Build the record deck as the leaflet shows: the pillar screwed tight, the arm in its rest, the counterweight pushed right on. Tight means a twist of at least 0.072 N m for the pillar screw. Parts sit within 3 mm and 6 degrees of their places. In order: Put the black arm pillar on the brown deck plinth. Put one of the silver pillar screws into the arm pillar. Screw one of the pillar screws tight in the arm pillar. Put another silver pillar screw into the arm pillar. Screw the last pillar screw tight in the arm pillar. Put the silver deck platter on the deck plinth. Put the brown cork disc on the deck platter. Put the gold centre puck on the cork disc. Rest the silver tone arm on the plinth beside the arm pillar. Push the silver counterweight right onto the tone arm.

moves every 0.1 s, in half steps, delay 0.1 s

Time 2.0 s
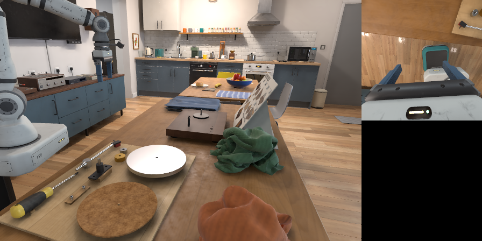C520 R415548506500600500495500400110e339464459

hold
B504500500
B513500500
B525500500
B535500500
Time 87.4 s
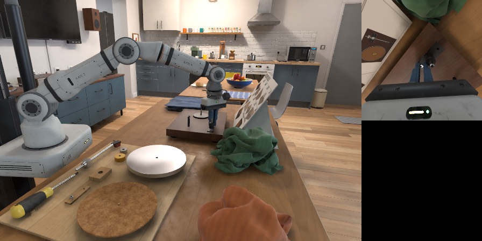C520 R540595486500600500414500448008e451514470

hold
R500500500500508500500
R500500500500544500500
R500500500500584500500
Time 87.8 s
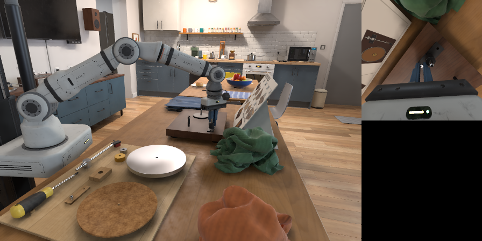C520 R540595486500600500412500453008e451514470

R500500500500604500500
R500500500500608500500
R500500500500608500500
R500500500500610500500
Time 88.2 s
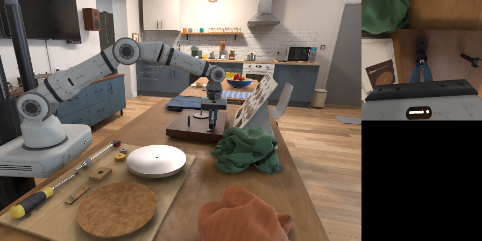C520 R540595486500600500403500524008e451514470

R500500500500610500500
R500500500500602500505
R500500500502566499500
hold
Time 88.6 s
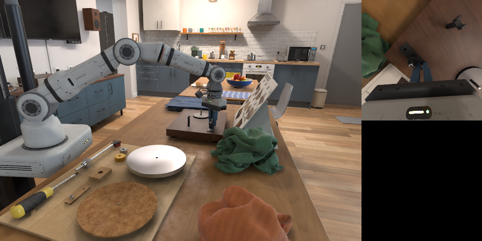C520 R540595486500600500444500583009e451515470

R500498500500504500500
R500498500500492500500
R500500500500456500500
R497500500500416500500
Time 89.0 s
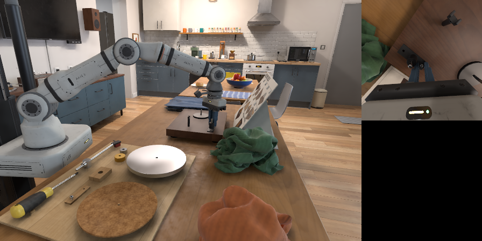C520 R540595486500600500444500583013e451514470

R498500501500396500500
R500498500500392500500
R500498500500390500500
R499500498500390500500
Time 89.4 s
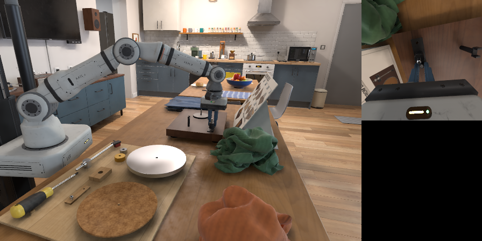C520 R540595486500600500403500524013e451514470

R500500500500390500500
R500500500500398500500
R500500500500434500500
hold
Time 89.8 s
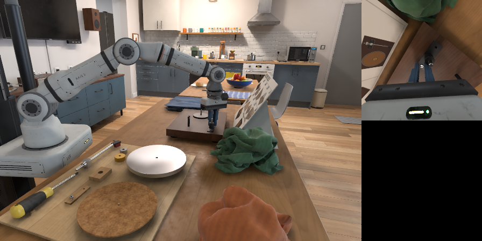C520 R540596486500600500412500452013e451514470

hold
R500500500500500500495
hold
hold
hold
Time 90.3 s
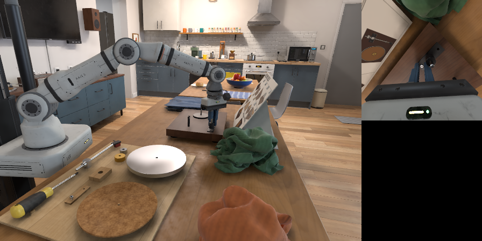C520 R540596486500600500415500448009e451514470

R500498500500508500497
R500498500500544500500
R500498500500584500500
R500498500500604500500
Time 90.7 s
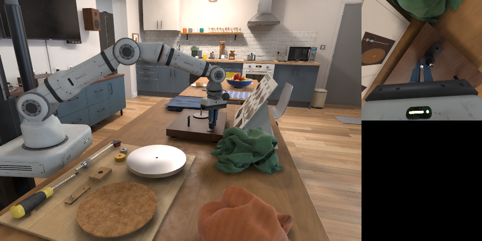C520 R540596486500600500409500459008e451514470

R500498500500608500500
R500498500500610500500
R500498500499610498500
R500498500499610498500
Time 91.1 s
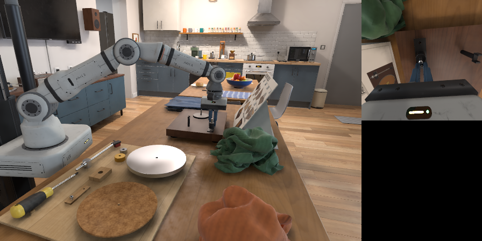C520 R540596486499600500406499533008e451515470

R500498500500602500505
R500498500500566500500
hold
hold
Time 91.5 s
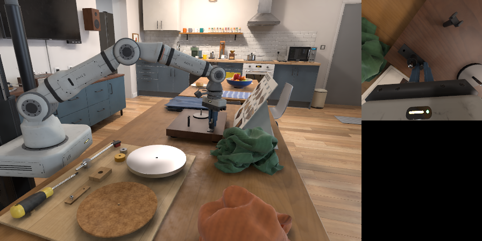C520 R540595486500600500447500585013e451514470

hold
hold
R500500500500456500500
R500500500500414500500
R500500500500392500500
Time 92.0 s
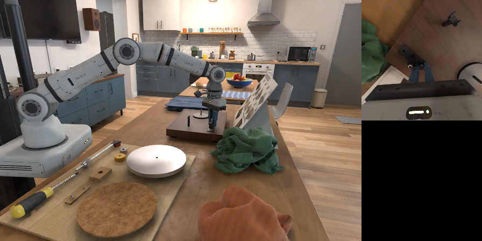C520 R540595486500600500432500573013e451514470

R498500501500390500500
R497500500500390500500
R499500498500392500500
R500498500500392500500
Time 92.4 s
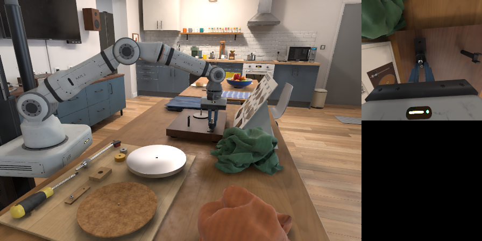C520 R540596486500600500401500514013e451514470

R500498500500398500500
R500500500500434500500
R500500500500474500500
hold
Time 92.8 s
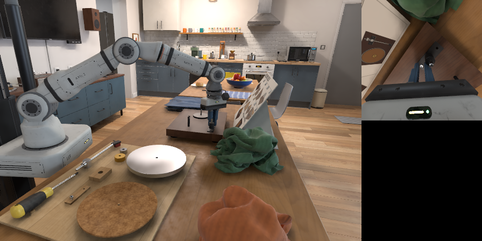C520 R540595486501600500414500450013e451514470

R500498500500500500495
hold
hold
R500500500500500500497
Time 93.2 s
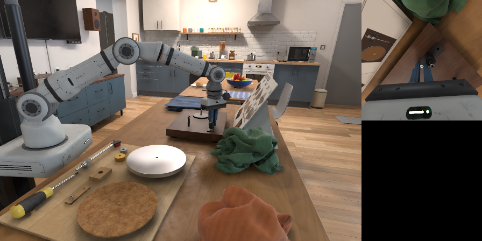C520 R540595486500600500415500448009e451514470

hold
hold
R500500500500508500500
R500500500500544500500
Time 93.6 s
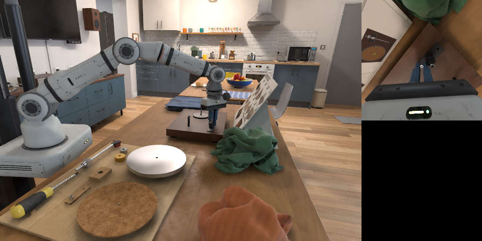C520 R540595486500600500414500448008e451514470

R500500500500584500500
R500500500500604500500
R500500500500608500500
R500500500500610500500
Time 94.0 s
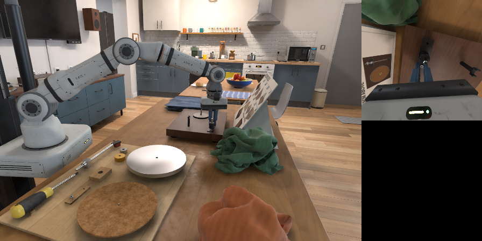C520 R540595486500600500400500504008e451514470

R500500500500610500500
R500500500500610500500
R500500500500602500505
R500498500500566500500
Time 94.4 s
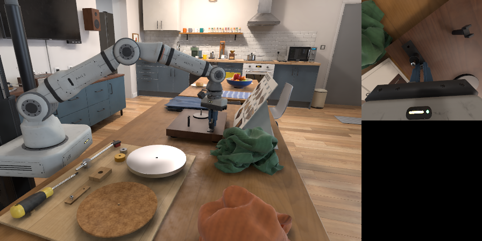C520 R540595486500600500439500579008e451515470

hold
hold
R500500500500492500500
R500500500500456500500
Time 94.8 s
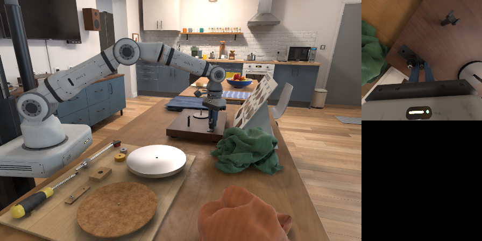C520 R540595486500600500448500585013e451515470

R500500500500416500500
R500500500502396499500
R498500501500392500500
R500500500500390500500
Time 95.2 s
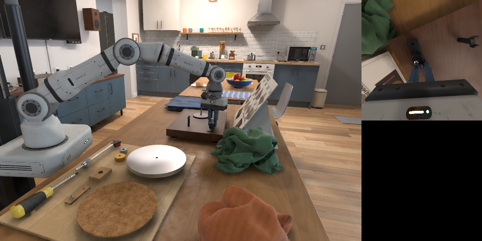C520 R540596486500600500409500542013e451515470

R500498500500390500500
R499500498500392500500
R497500500500398500500
R498500501500434500500
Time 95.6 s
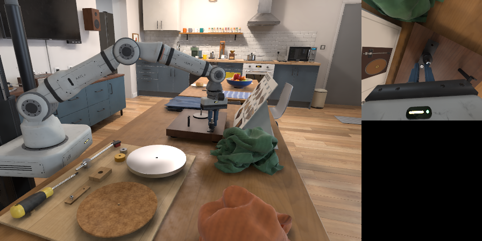C520 R540596486500600500406500466013e451514470

R500498500500474500500
hold
R500500500500500500494
R500500500
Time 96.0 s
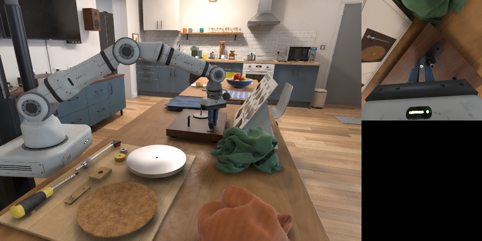C520 R540595486500600500415500448013e451514470

hold
hold
R500498500500508500500
R500498500500544500500
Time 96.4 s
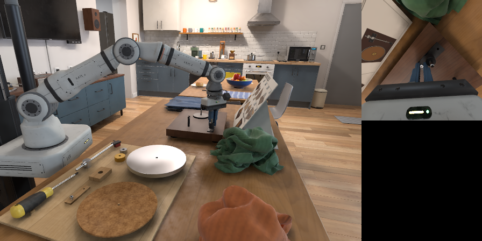C520 R540596486500600500414500448008e451514470

R500498500500584500500
R500498500500604500500
R500498500500608500500
R500498500500610500500
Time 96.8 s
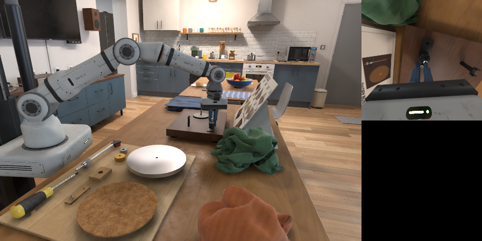C520 R540596486500600500400500504008e451514470

R500498500500610500500
R500498500499610498500
R500498500499602498504
R500498500502566499500
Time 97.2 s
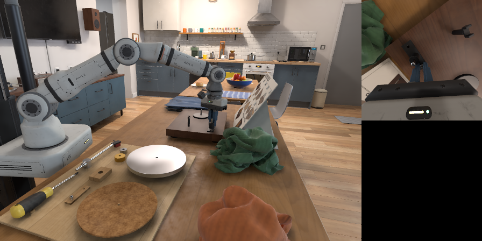C520 R540596486500600500432500574008e451515470

hold
R500500500500504500500
R498500501498492501500
R498500501500456500500
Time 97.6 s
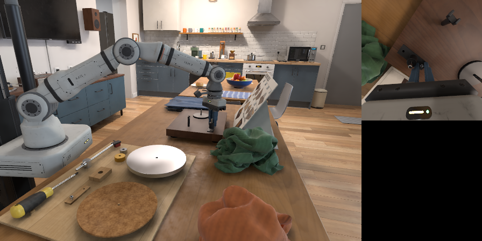C520 R540595486500600500448500585012e451514470

R499500498500416500500
R499500498500396500500
R500500500500392500500
R500498500500390500500
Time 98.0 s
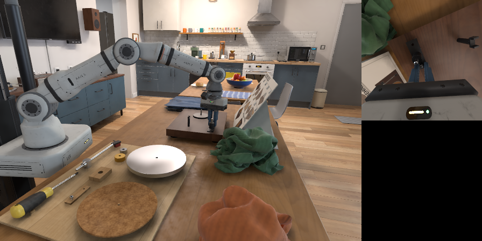C520 R540596486500600500406500533012e451514470

R500498500500390500500
R500500500500390500500
R500500500500398500500
R500500500500434500500
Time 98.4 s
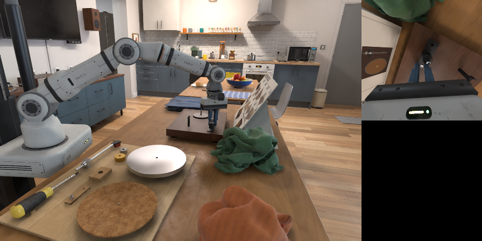C520 R540595486500600500406500466012e451514470

hold
hold
R499498498500500500495
hold
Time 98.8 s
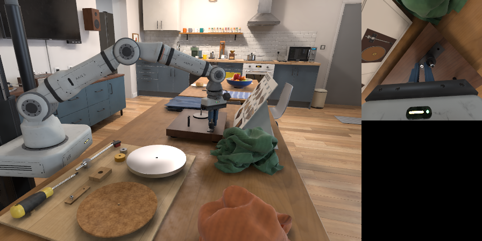C520 R540596486500600500415500448012e451514470

hold
R498500501
R498500501500508500500
R498500501500544500500
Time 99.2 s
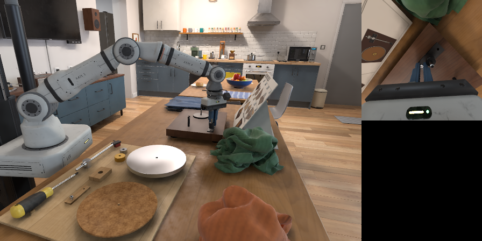C520 R540595486500600500414500448008e451514470

R498500501500584500500
R500500500500604500500
R500500500500608500500
R500500500500610500500
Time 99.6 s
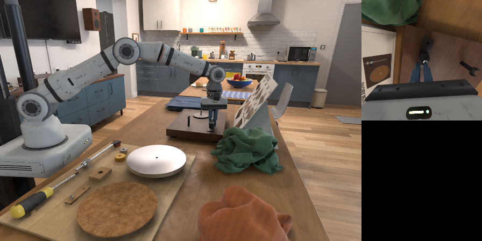C520 R540595486500600500400500504008e451514470

R500500500500610500497
R500500500500610500500
R500500500502602499505
R500500500502566499500
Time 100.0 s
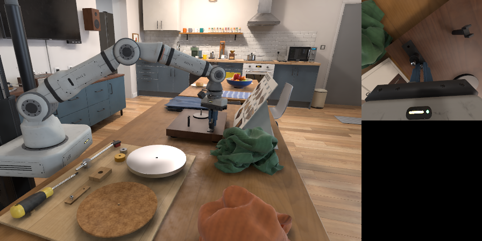C520 R540595486500600500432500574008e451515470

R500500500500526500500
hold
hold
hold
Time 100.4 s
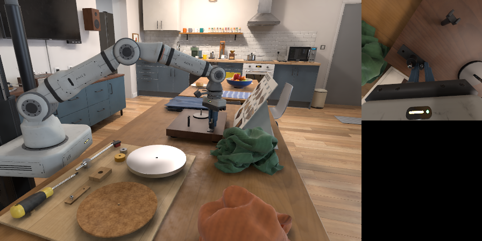C520 R540596486500600500448500586013e451514470

R499498498500456500500
R499500498500412500500
R500500500500392500500
R500500500500392500500
